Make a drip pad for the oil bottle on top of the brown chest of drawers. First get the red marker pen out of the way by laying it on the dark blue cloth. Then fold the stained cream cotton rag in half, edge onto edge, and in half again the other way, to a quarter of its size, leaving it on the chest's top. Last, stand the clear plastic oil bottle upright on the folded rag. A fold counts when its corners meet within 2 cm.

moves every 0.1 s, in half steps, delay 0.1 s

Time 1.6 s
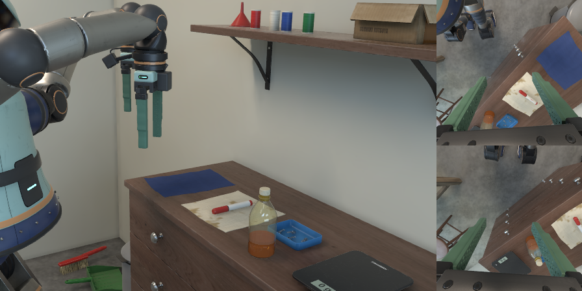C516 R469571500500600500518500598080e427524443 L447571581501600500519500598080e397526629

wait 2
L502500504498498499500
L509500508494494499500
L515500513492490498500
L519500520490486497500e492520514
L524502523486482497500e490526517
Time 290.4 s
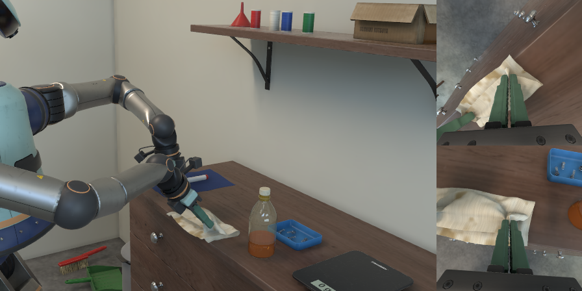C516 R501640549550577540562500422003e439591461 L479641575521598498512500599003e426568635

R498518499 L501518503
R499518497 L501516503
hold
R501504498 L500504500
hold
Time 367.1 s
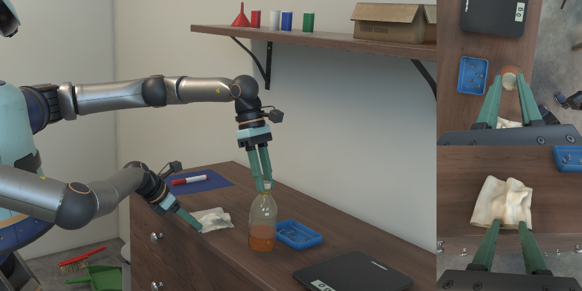C516 R492644559562569537548504412033e437595468 L532601523525594477431501427025e462556584

L465458554
L454484566
L451496571
L451498571
L449500570
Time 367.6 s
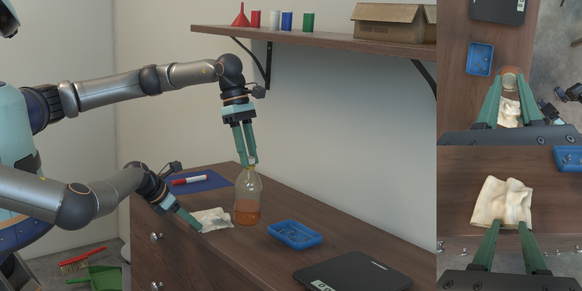C516 R492644559562569537548504412033e437595468 L523594537526594477432501427025e457555600

L449500570501500503500
L451500571
L452500569
L453502567
L457506561
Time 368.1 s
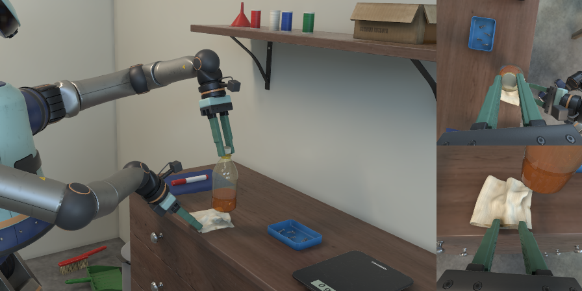C516 R492644559562569537548504412033e437595468 L508594558525594477432501427025e442558622

L473520540
L487532518
L498536503
L500532500
L502526501
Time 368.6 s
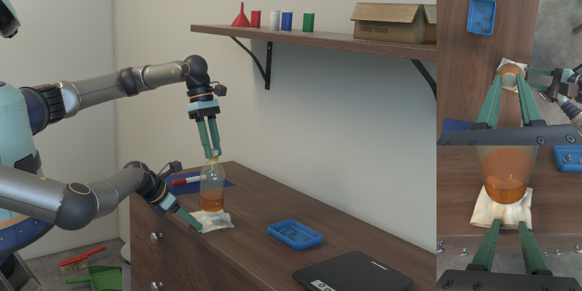C516 R492644559562569537548504412033e437595468 L502601565525594477431500427025e436562627

L502524501
L500514500
hold
hold
hold
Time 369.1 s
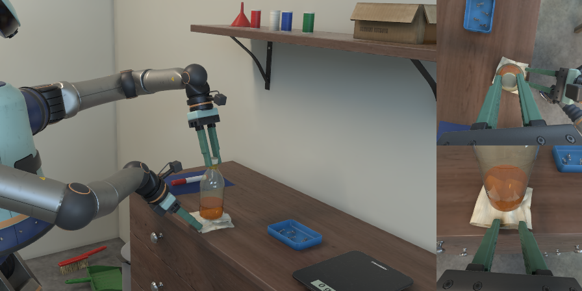C516 R492644559562569537548504412033e437595468 L502605566525594477431500427025e436563628

L502504501
L502508501
L502510501
L500510500
L500512500
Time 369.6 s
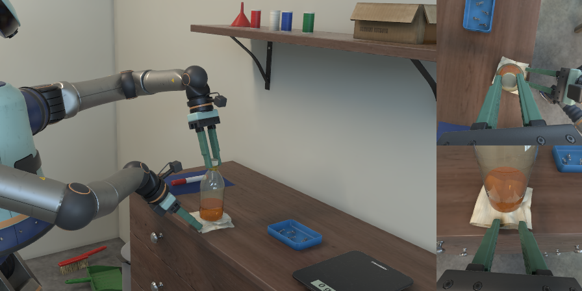C516 R492644559562569537548504412033e437595468 L502606566525594477431500427025e436563628

L499514502
R500500500500500500500 L502496501
hold
hold
hold
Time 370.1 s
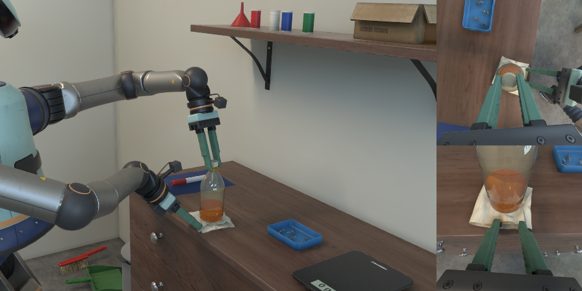C516 R492644559562569537548504412033e437595468 L503607566525594477431500427025e436564628

hold
hold
L500502500
hold
L499504502
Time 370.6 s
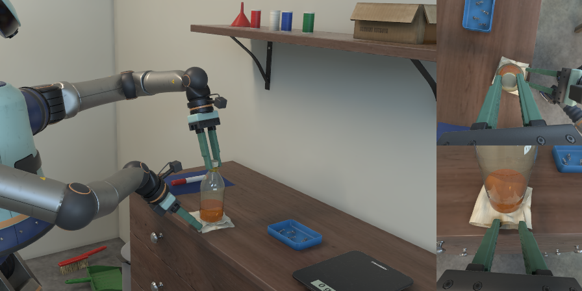C516 R492644559562569537548504412033e437595468 L503607566525594477431500427025e436564628

hold
L500502500
hold
hold
hold
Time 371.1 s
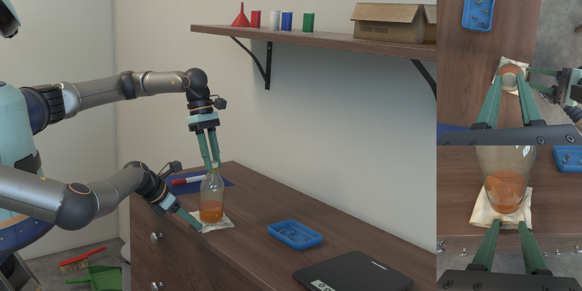C516 R492644559562569537548504412033e437595468 L502607566525594477431500427025e436564628

L500502500
hold
R500498500 L500502500
R500496500
R500496500
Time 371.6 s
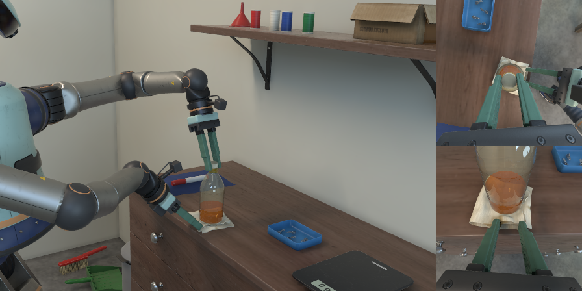C516 R492644559562569537548504412033e437595468 L503608566525594477431500427025e436564628

R497496498
R492496493
R487496490
R478494485
R472490480
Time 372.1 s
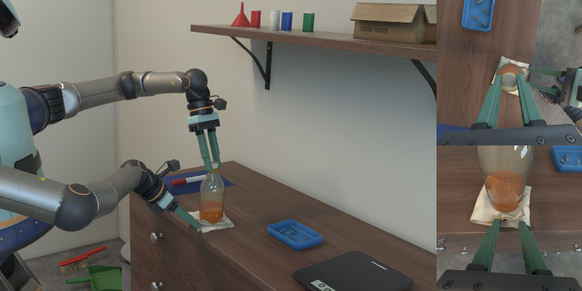C516 R491643557562569537548504412033e437595466 L502608566525594477431500427025e436564628

R473488478
R476488482
R486494492
R497498498
hold
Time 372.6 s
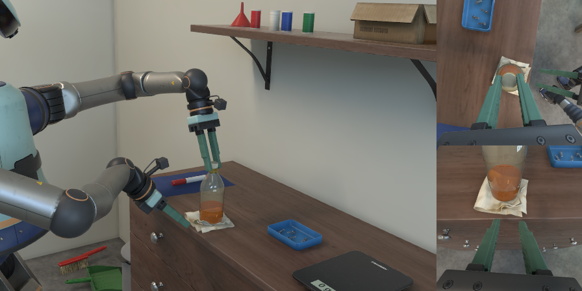C516 R484640553562569537548504412033e438595460 L502608566525594477431500427025e436564628

hold
L500480500
L502462497
L513452482
L524452465
